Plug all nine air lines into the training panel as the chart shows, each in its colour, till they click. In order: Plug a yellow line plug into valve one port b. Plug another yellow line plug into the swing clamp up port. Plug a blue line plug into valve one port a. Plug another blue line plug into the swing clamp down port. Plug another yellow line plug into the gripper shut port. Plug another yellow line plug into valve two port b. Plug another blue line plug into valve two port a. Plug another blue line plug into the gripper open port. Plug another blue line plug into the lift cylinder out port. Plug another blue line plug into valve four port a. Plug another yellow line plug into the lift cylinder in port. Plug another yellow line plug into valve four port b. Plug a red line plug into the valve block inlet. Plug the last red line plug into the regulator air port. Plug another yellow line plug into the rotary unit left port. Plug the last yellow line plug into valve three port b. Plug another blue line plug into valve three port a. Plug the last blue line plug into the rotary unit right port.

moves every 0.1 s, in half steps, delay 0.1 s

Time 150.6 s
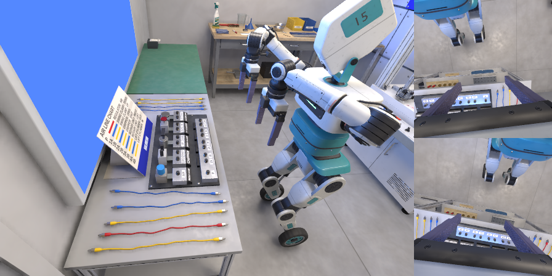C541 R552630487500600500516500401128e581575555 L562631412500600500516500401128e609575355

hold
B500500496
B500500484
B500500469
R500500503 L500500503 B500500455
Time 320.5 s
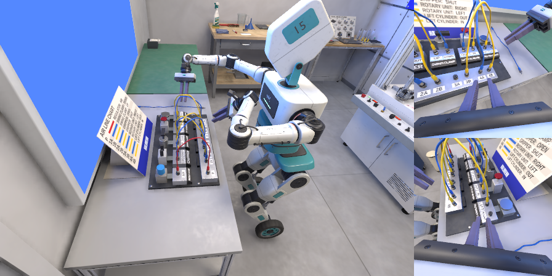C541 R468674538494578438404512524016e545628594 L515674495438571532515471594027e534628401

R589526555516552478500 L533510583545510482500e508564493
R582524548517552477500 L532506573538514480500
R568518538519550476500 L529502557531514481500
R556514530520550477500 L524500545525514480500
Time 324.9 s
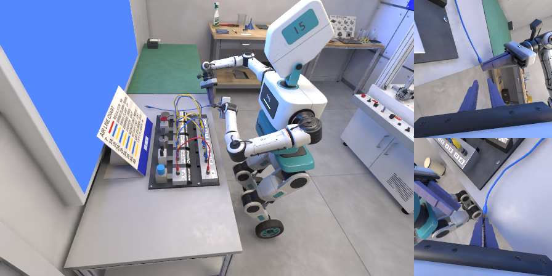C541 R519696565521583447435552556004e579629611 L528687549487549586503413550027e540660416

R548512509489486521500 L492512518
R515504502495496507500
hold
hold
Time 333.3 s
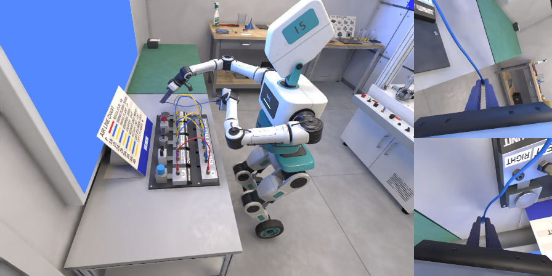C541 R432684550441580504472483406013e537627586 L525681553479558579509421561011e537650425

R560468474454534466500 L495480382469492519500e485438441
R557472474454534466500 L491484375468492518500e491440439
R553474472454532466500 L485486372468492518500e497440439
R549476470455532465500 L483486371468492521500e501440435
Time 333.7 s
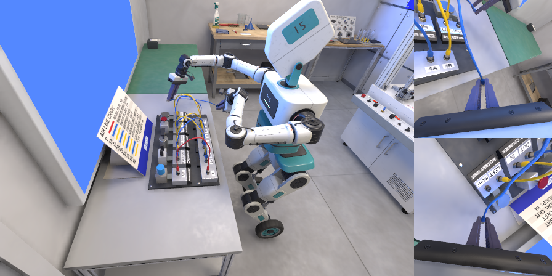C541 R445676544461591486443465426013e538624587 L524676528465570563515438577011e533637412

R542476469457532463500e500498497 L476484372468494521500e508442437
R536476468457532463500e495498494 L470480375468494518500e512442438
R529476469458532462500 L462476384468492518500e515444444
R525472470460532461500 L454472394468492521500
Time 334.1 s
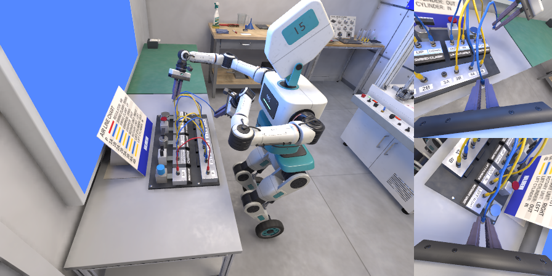C541 R456670537482590460416465459013e538624587 L518671497450576541518462591011e535625397

R519472470461532459500 L449472409468492521500
R515472468463532461500 L444472424468492521500
R510490472464534459500 L440484444469494522500
R507510478467532462500 L444502464472494519500
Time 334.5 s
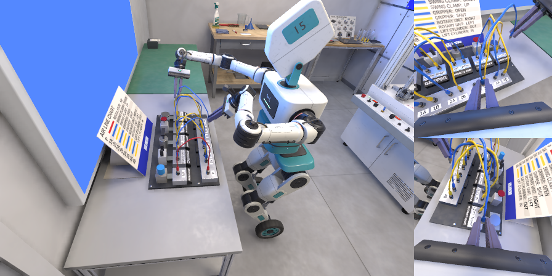C541 R459665531494580441403483486013e536625584 L508665480438575523517485597011e538614391

R504538486480520477500 L466534482482496513500
R500558497493508492500 L488558495e492520512
R499542498 L500544500
R500516500 L502516499500500500500
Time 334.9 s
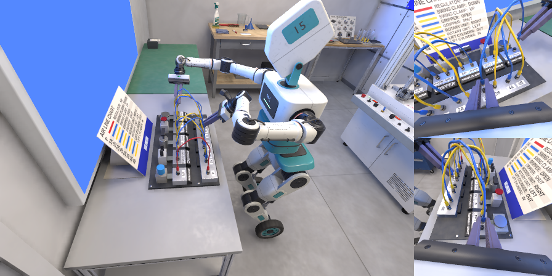C541 R460673528498571429400501503013e536631584 L500673475430571511515500599011e537615394

L502502499
hold
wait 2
R500498500
hold
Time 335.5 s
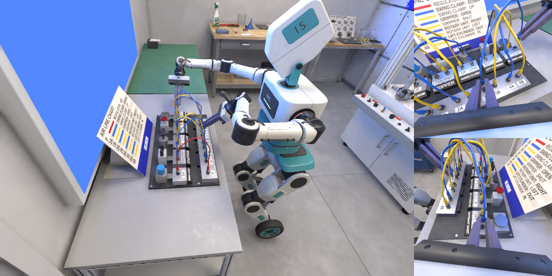C541 R460674528498571430400500503013e536632585 L500673475430571511515500599011e537615394

R500498500
hold
hold
hold
R497520500 L502520499
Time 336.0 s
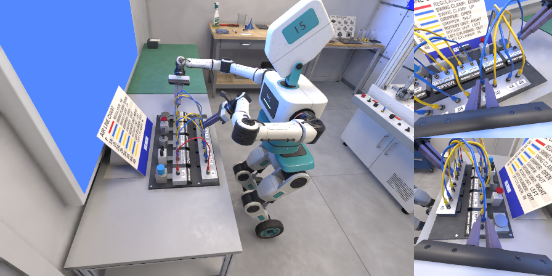C541 R460673528498571430400500503013e536632584 L500673475430571511515500599011e537615394

R494538500 L500538497
R496538498 L500536500
R500524500 L500524500
R500518500 L502520499
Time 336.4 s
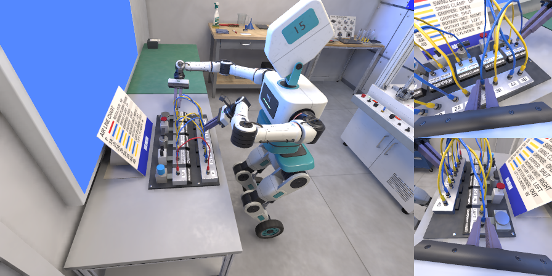C541 R459680528498571429400500503013e536634584 L500680475430571511515500599011e536619394

R498520501 L500520500
R498518501 L500518500
hold
hold
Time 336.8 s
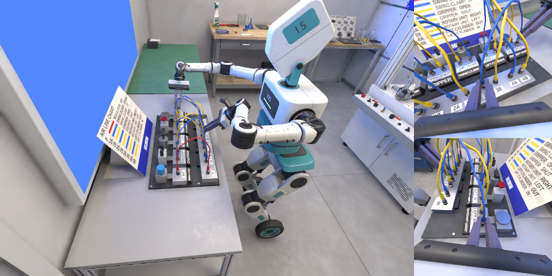C541 R460681528497570429400500503013e536635583 L500681475429570511515500599011e536621394

R500520500 L500520500
R500528500 L500530500
R498534501 L498536501
R500538503 L498536501
R500532503503500497500
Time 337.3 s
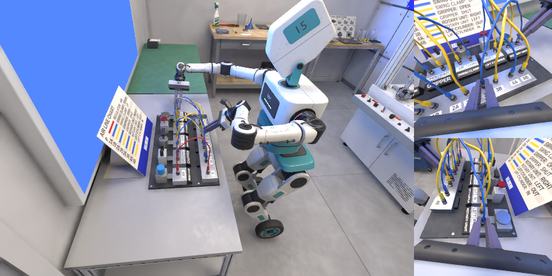C541 R460683528497570428400499503013e536636583 L500683475428568511515500599011e536622395

L500534500
hold
hold
R498514501 L500518500
R498500501 L500502500
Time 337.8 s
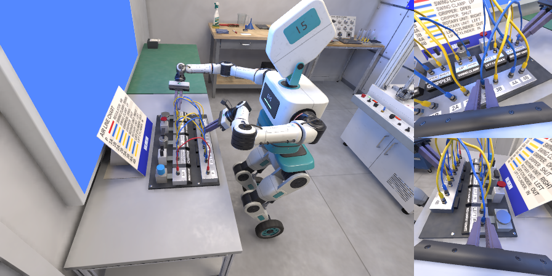C541 R460683528496569427400498504013e536637584 L500683475427567511515500599011e536623395

R501496502 L500500500
hold
hold
R500496503500500500511 L501500502500500500513
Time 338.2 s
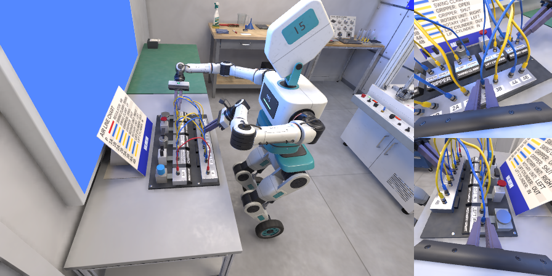C541 R459683528497571429400500504013e536636584 L500683475430570511515500599011e536622394

hold
hold
hold
hold
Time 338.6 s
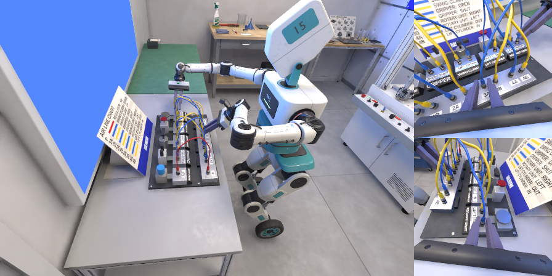C541 R459683528497571429400500504017e536636584 L500683475430570511515500599024e536622395

hold
R500498503 L504496499
R501478526 L527478495e503476500
R504456553 L553454491e504466499
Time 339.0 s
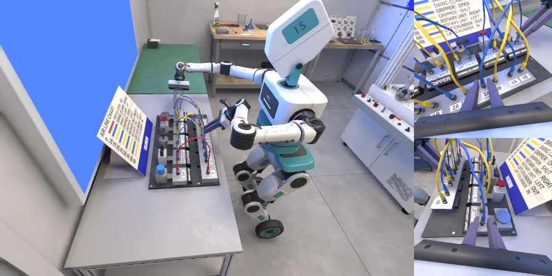C541 R459682529497571429400500503024e536636584 L502682475430571511516500599024e536622395

R503436570 L567434489e506460500
R502424572500500500540 L569424487499500498540e508454506
R502420562500500500540 L562420488499498498540e508450506
R502422551502500499540 L552424492499498498540e509452508
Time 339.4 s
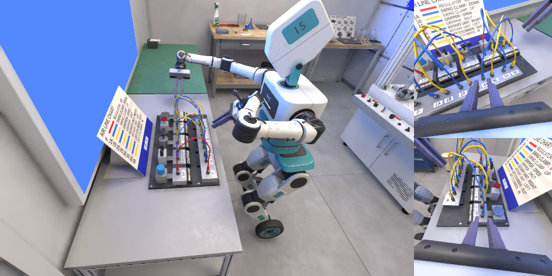C541 R460667544497570429400499504024e537630585 L516667472430570511516500599024e537613394

R502434536502498499540 L537436494500500500540e511458504
R501452523 L526452496500500500540e513458499
R501476510500500500500 L511474498499500498525e511468501
hold
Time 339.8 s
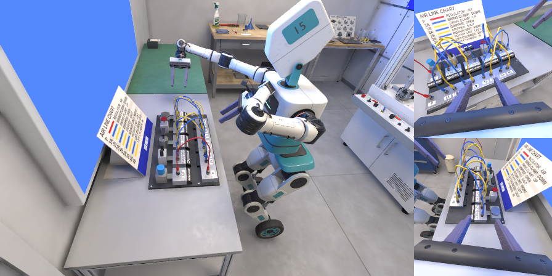C541 R460654551498571429400500503070e534621581 L523654471430570511516500599064e540603395

hold
hold
hold
hold
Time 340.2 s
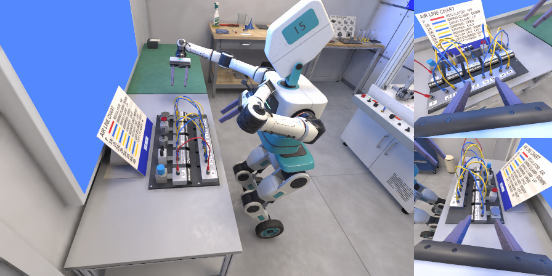C541 R460654551497571429400500503070e534621581 L523654471430571511516500599071e541601395

hold
hold
hold
hold
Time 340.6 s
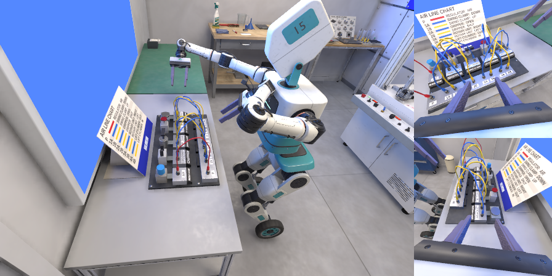C541 R460654551497571429400500503070e534621581 L523654471430571511516500599071e541601395

hold
hold
hold
hold
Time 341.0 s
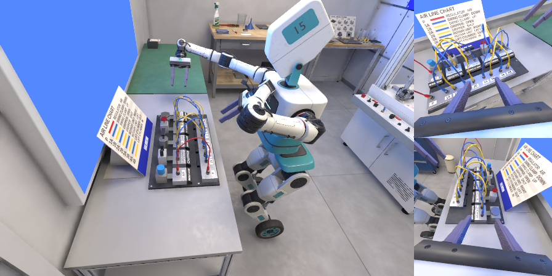C541 R460654551497571429400500503070e534621581 L523654471430571511516500599071e541601395

done
